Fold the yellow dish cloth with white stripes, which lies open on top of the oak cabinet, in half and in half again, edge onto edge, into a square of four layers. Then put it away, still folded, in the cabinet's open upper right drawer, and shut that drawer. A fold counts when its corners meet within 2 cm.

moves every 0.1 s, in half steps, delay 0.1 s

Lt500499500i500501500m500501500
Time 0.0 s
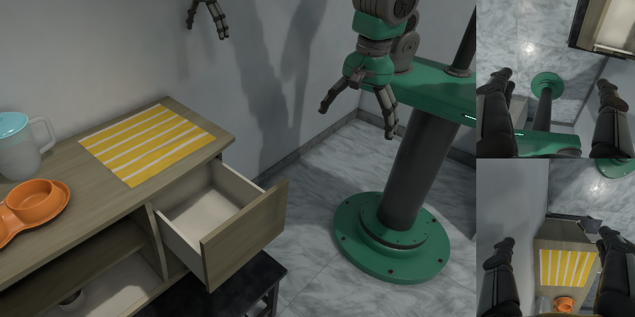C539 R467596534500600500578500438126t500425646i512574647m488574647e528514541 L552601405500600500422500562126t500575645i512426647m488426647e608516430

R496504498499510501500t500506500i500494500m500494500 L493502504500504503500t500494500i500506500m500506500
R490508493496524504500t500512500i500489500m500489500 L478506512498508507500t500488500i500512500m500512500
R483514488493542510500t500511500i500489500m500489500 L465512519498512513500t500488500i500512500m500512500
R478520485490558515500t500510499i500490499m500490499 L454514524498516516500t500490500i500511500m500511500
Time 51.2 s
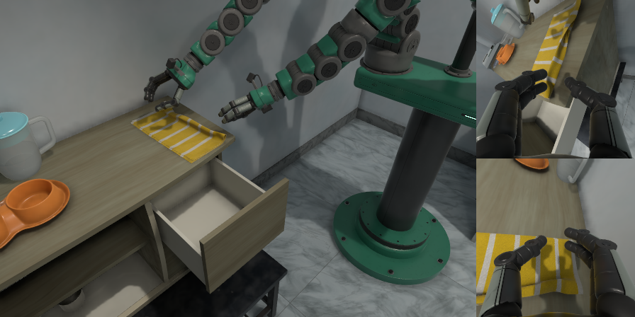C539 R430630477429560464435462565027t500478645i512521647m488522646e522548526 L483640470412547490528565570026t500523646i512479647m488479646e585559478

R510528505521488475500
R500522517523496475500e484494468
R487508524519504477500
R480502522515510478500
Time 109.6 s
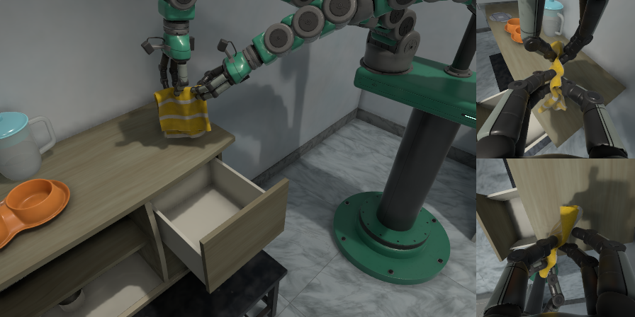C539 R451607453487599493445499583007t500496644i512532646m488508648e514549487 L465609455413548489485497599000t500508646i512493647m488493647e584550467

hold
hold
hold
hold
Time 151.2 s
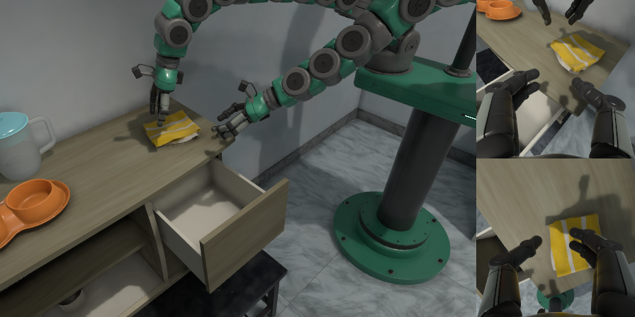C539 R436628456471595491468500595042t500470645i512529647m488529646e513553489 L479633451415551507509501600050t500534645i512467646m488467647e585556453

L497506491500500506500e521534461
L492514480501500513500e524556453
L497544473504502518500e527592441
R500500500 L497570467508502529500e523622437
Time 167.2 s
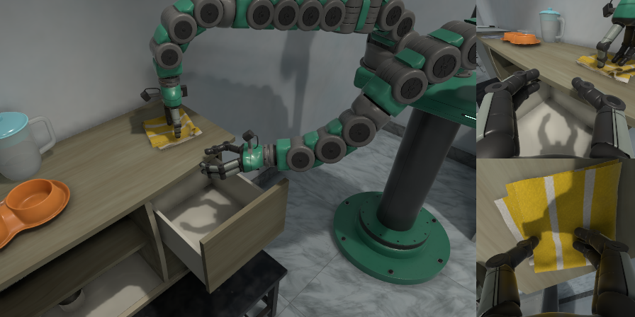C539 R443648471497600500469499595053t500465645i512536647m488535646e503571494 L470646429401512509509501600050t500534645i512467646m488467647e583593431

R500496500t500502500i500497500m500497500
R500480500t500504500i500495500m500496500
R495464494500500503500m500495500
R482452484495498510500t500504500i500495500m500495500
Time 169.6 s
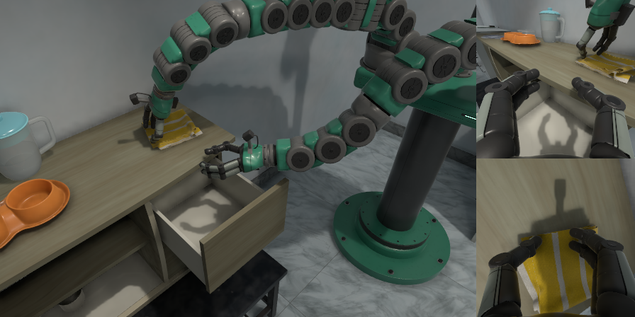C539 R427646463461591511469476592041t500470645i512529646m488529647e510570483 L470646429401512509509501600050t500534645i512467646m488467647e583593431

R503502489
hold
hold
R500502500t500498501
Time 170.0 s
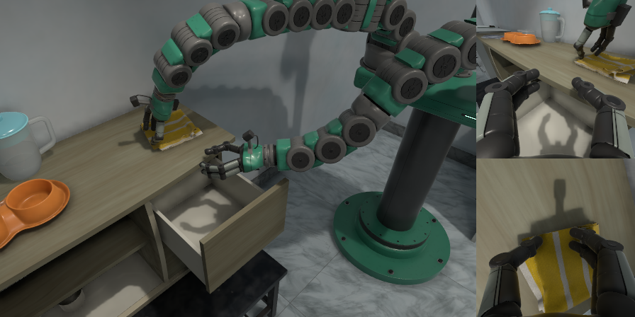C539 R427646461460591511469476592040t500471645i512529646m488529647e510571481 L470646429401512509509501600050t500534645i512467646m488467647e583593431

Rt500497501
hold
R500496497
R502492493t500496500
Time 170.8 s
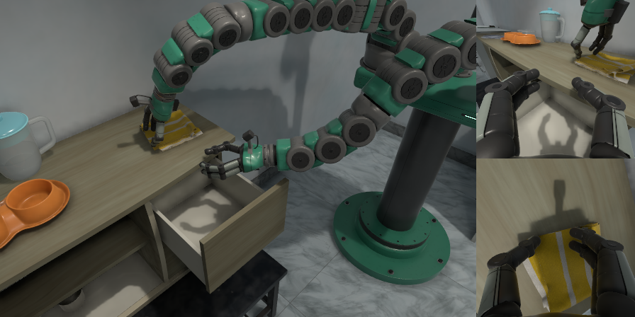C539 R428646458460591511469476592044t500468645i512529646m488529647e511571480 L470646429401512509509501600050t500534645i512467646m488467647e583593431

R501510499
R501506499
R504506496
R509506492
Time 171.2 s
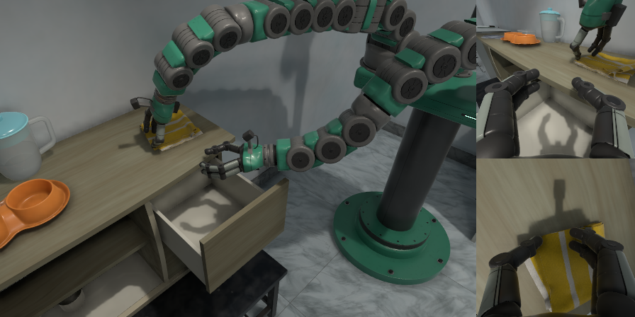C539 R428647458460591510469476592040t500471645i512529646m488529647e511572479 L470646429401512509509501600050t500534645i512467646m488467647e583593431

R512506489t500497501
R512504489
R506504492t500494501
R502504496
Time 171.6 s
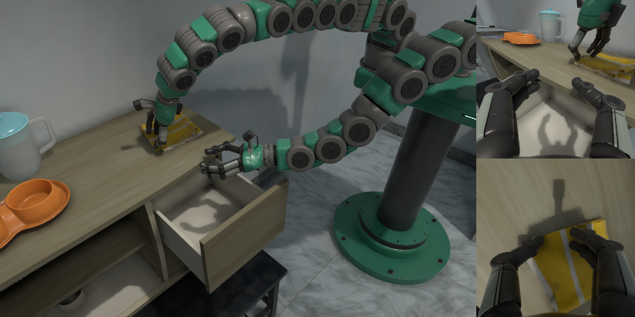C539 R430647456460591511469476592038t500474645i512529646m488529647e512571478 L470646429401512509509501600050t500534645i512467646m488467647e583593431

Rt500493501
Rt500492502
L497500503t500497500i500503500m500503500
Rt500492502 L488496514503498494500t500492500i500508500m500508500
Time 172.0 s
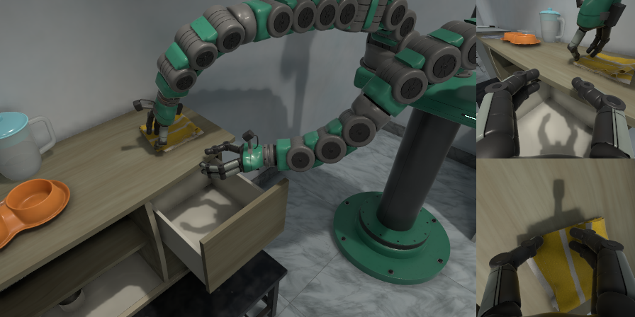C539 R430647456460591511469476592039t500472645i512529646m488529647e512571478 L470646429401512509509501600050t500534645i512467646m488467647e583593431

L477490525507498487500t500488500i500512500m500512500e481472529
Rt500492501 L462484541512496481500t500488500i500512500m500512500e470460544
L453480552513494476500t500488500i500512500m500512500e469458554
Rt500492501 L450480555514494474500t500488500i500512500m500512500e472464552
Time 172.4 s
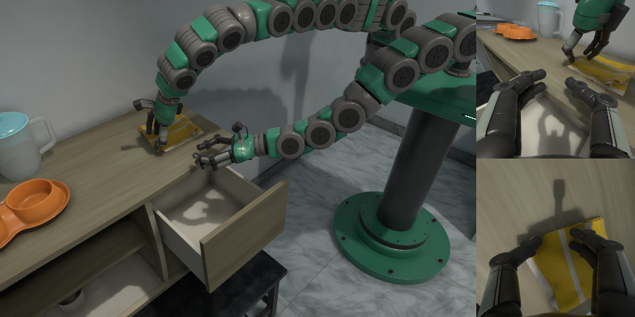C539 R430647456460591510469476592041t500471645i512529646m488529647e512570478 L464644436403522509507494600026t500522645i512479647m488479647e580588436

L453482550514494474500t500493498i500505499m500505499e476476542
Rt500492502 L463484543509494478500t500499500i500502500m500502500e481486532
L475488526506496486500t500498499i500502499m500502499e487490524
L484492512503496492500t500489496i500509497m500509497
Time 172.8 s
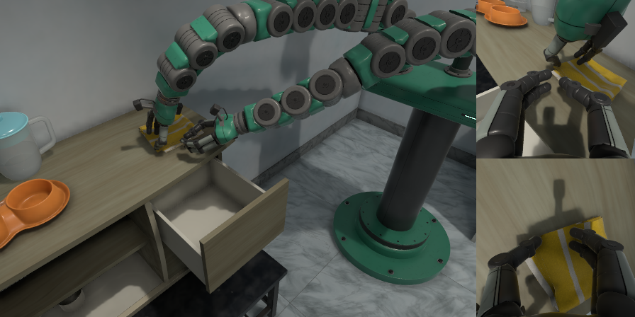C539 R430646456460591510469476592042t500470645i512529646m488529647e512570478 L455641446408537508503485599011t500514645i512486646m488486646e575584445

L484492512503496494500t500499500i500502500m500502500
L483492514503498494500t500497499i500503499m500503499
L485494517504498493500t500492497i500507498m500507498
L485496517504498493500t500501501i500500501m500500501
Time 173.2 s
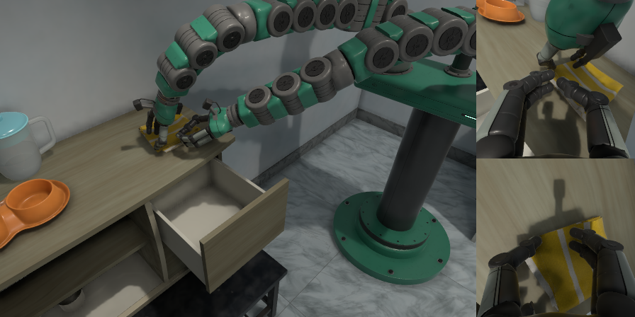C539 R430646456460591510469476592042t500470646i512529646m488529647e512570478 L452639449409541508501482598002t500510643i512491645m488490645e572582449

L487498515503498492500t500496499i500503499m500503499
L484504515503498492500t500507503i500495502m500495502
L478508521504496493500
L482520522503496494500m500496502
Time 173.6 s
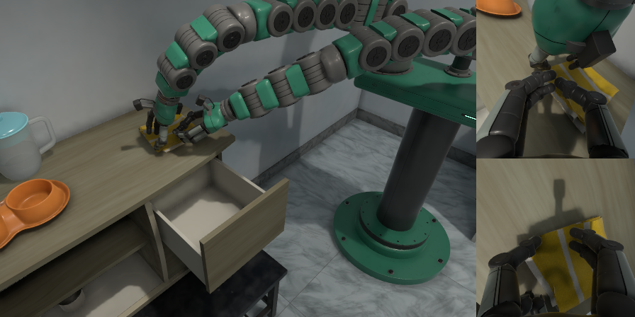C539 R430646456460591510469476592042t500470646i512529646m488529647e512570478 L449639452412547508498479598000t500508644i512492645m488492645e569583453

L488524517500498497500
L494530508
L497524503
L499514501
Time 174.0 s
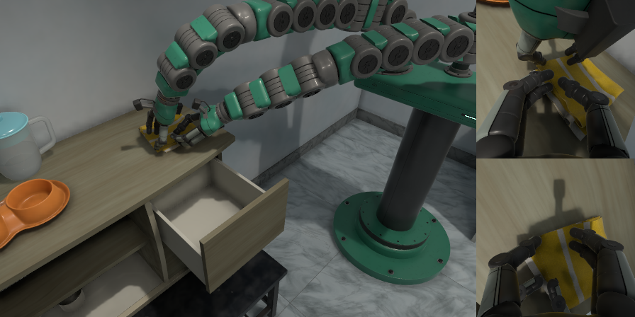C539 R430646456460591510469476592042t500470646i512529646m488529647e512570478 L447645456413549508497478598006t500512645i512489646m488489647e567589458

Rt500494501 L499508501
L500506500
hold
hold
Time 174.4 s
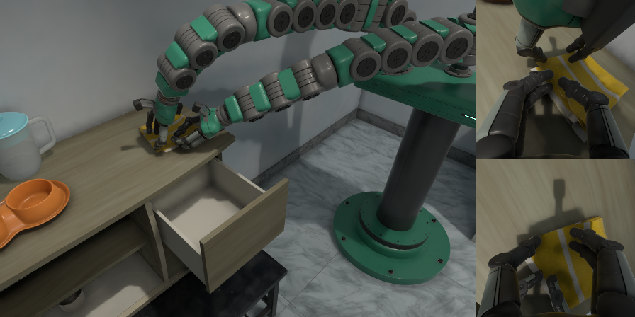C539 R430646456460591510469476592042t500470645i512529646m488529647e512570478 L447646455413548507496478598005t500512645i512489646m488490647e567591458

hold
L499500501
hold
R501506499
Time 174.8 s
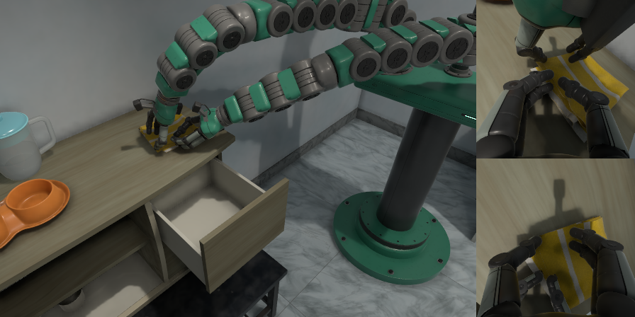C539 R430646456460591510469476592042t500470645i512529646m488529647e512570478 L447646456413548508496478598005t500512645i512489646m488489647e567591458

R506506495
R510506493 Lm500499500
R514506492
R516506491
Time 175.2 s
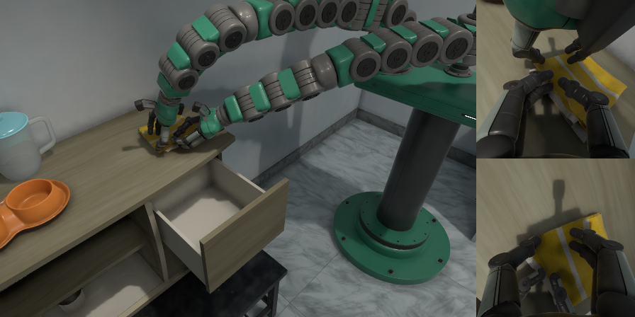C539 R432646455460591510469476592043t500469646i512529646m488529647e513569477 L447646456413548508496478598005t500512645i512489646m488489646e567591458

R516506491t500495501
R516504493
R511504495t500496501
R507504496
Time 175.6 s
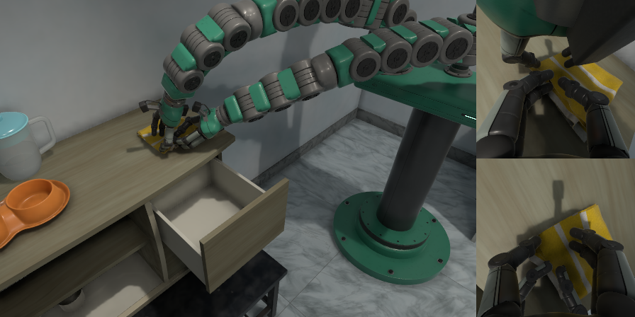C539 R435646453460591510469476592043t500469646i512529646m488529647e515566476 L447646456413548508496478598006t500512645i512489646m488489646e567592458

hold
Lm500499501
hold
Rt500496501
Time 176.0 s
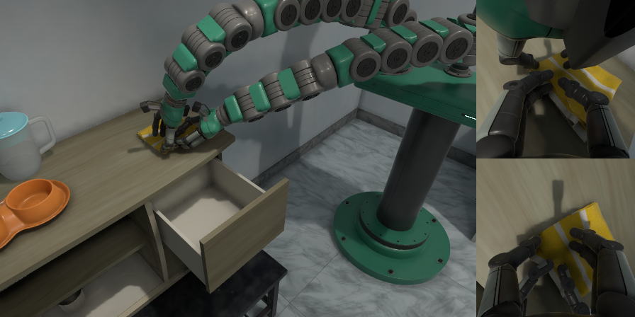C539 R435646453460591510469476592042t500469646i512529646m488529647e516566476 L447646456413548508496478598006t500512645i512489646m488489647e567591458

Lt500501500i500499500m500498500
R500498500 L502492496t500507500i500493500m500491500
R500488500t500497500 L503480489t500512501i500487501m500484500
R500482500500498500500 L509476486500502503500t500516501i500483501m500481500
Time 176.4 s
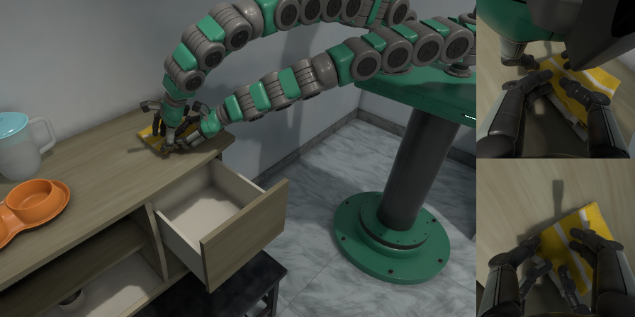C539 R435646453461591510469476592044t500468646i512529646m488529647e516566476 L447645455413548507496478598013t500515645i512486646m488485647e567591458

R499482499t500501500 L513488485498502504500t500516500i500483500m500484500
R499486499499498499500t500503500 L518498481497502506500
R499488499497498497500 L516496479496502507500m500496500e516488468
R499488499 L518498475494500508500t500503500e518496467
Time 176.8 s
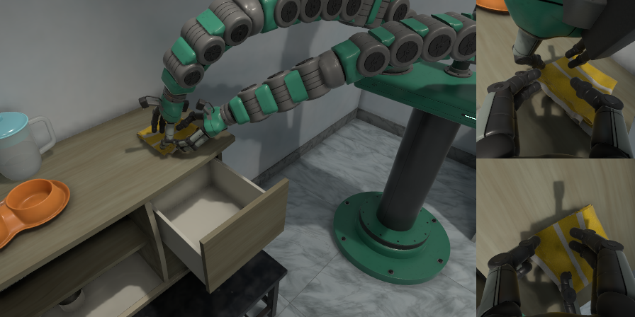C539 R435643453461592509468477592043t500468646i512529646m488529647e516564476 L450642451411545507498480598047t500532645i512469647m488468647e569586453

R499488499497496500500 L516498479496502507500e521506467
R497490497496496498500 L516502476496502507500e525518460
R497492500496496498500 L516504482497502508500e529528461
R499494499497496497500 L517506484497502508500
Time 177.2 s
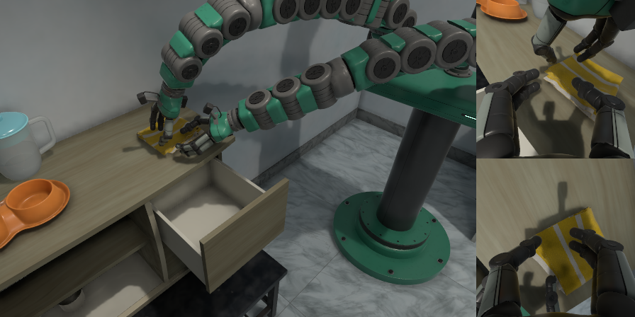C539 R435640452462592506466480592042t500469646i512529646m488529647e516562478 L453642447409540506500484599050t500534646i512467646m488467647e573587445

R499492499496496496500 L517506484497504508500
R499494499494496497500 L516508485497504508500
R499494499496496498500 L516504485495504510500
R499492499494494497500 L520506478494504511500
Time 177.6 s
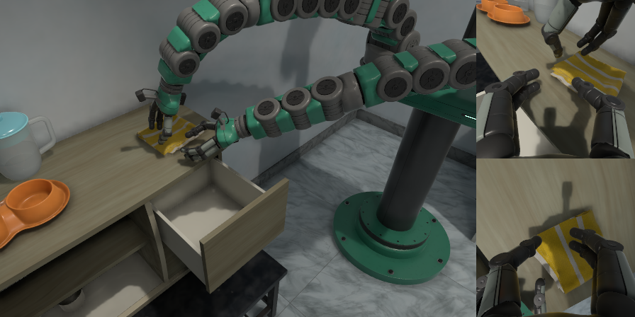C539 R435639452464593502462483591042t500469646i512529646m488529647e515561480 L457643444407535507502487599050t500534646i512467646m488467647e580595438

R497490497492492494500 L526510470494504514500
R496488498490490493500 L529508467492504518500
R496490498490492493500 L529506470494504517500
R497494500493494496500 L520502478495502513500
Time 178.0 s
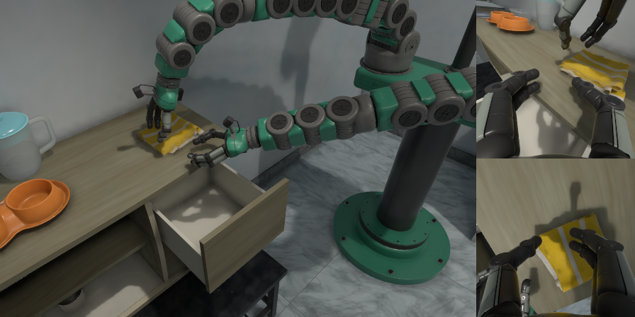C539 R434636451467594495456490589042t500469646i512529646m488529647e513561483 L462645437404526507505493600050t500534646i512467646m488467647e589608429

R499494499496496498500 L515506483495502510500
R500494497496496498500 L512506489497502508500
R499496499496496498500 L512504486498502507500
R497496500497496497500 L512502489498504507500e515518486
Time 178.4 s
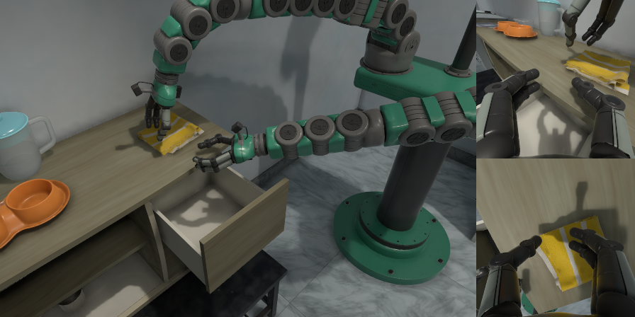C539 R434635451470595490453494588042t500469646i512529646m488529647e511560485 L466645434402521508507496600050t500534646i512467646m488467647e595617424

R497496497497496497500 L510504493497504506500e512508486
R497496497496496498500 L512504489497502508500e509500486
R499496499496498498500 L513504479495500510500e512498483
R499494499494496497500 L516502471494500511500e513498479
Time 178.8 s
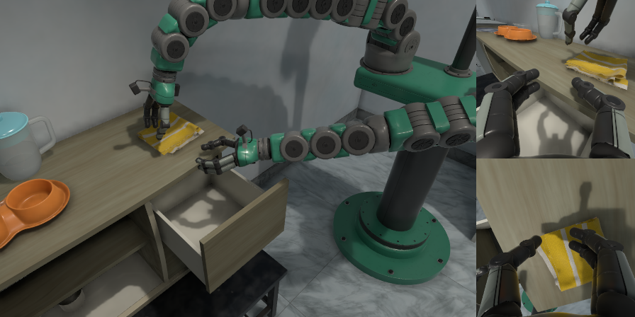C539 R433634450471595487451497587042t500469646i512529646m488529647e510561487 L468646433402516510509498600050t500534646i512467646m488467647e597620422

R499496499496496496500 L515504478496500507500e510498482
hold
R500500500 L501500499
hold
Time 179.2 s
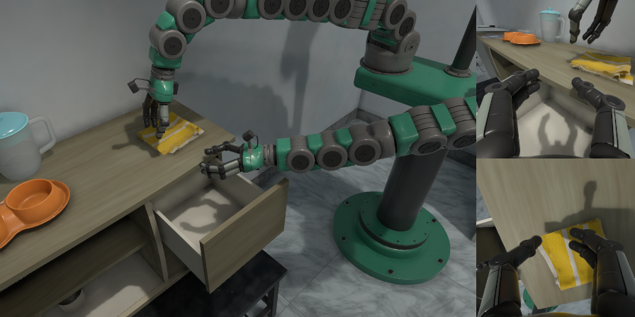C539 R433634450474595485449500586042t500469646i512529646m488529647e508563488 L470646429401512509509500600050t500534646i512467646m488467647e600620419

hold
R507502504501486501500t500504499i500496500m500496499
R514502512506470503500t500507498i500496499m500495499
R522500520511452503500t500503500i500498500m500497500
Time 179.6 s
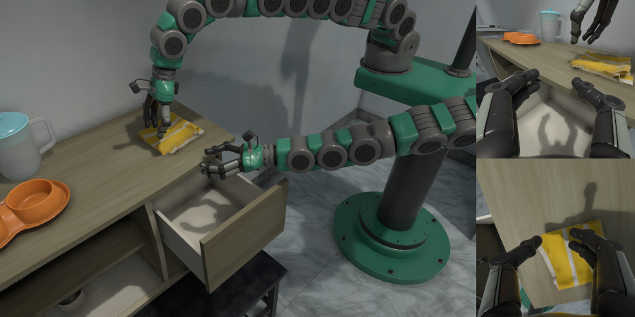C539 R434634451474595484443498582039t500471646i512528646m488527647e509561489 L470646429401512509509501600050t500534646i512467646m488467647e600619419

R528500521513440505500t500503500i500498500m500498500
R530502526515434505500t500509498i500492499m500493499
R530498526515432505500t500500501i500499500m500500501
R532502525514434503500m500501500
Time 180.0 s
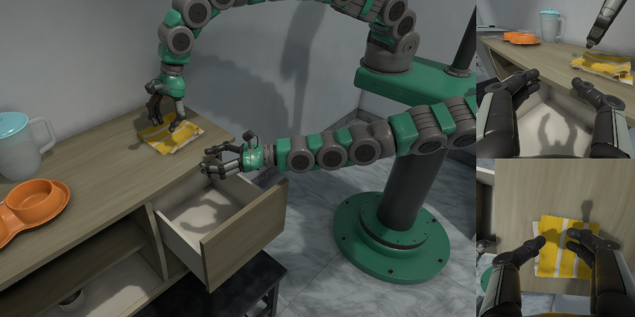C539 R440634455477596483413488548027t500478644i512523646m488522646e511553494 L470646429401512509509501600050t500534646i512467646m488467647e599619419

R529502525514434503500t500495501i500503501
R532502525517432503500m500502500
R530500524515432505500
R529502525515434505500
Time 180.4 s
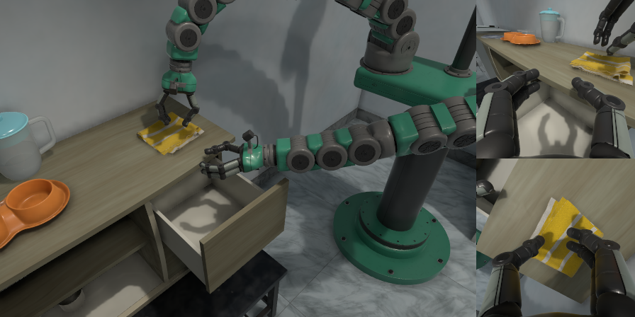C539 R447635461482597484402482499033t500474645i512525647m488525646e513548498 L470646429401512509509501600050t500534646i512467646m488467647e599619419

R530504526517434503500
R530502524515436505500
R525498521514440503500
R521500516510454502500
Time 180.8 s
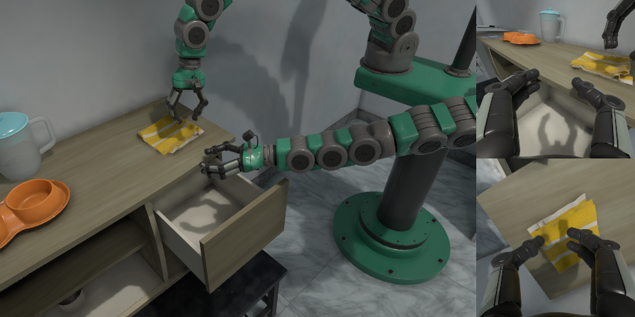C539 R454635466485598487415481452034t500474645i512525647m488525647e517543500 L470646429401512509509501600050t500534646i512467646m488467647e599619419

R514502512506472500500
R505502506503486500500
hold
hold
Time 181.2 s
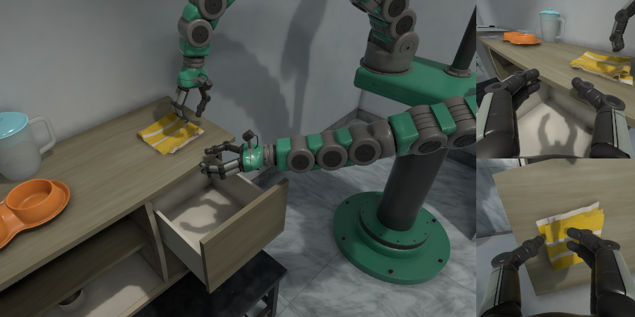C539 R456635468487598488426482435034t500474645i512525647m488525647e518541501 L470646429401512509509501600050t500534646i512467646m488467647e599619419

hold
R500512500
R501524501
R504534502
